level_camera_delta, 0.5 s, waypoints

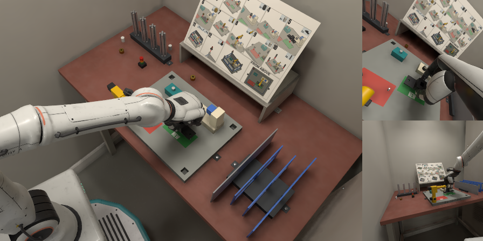R 4 877 540, 3 100 1, 72 -3 69, 15, tips 21 41 176, 22 91 178, 9 63 89, -14 60 80, -31 59 73. Base. Camera 956, 0 85 53, 100 0 0

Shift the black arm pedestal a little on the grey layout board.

R500504500500500500485t503529490i505471490m500500500r499500500l501499500 B500500500
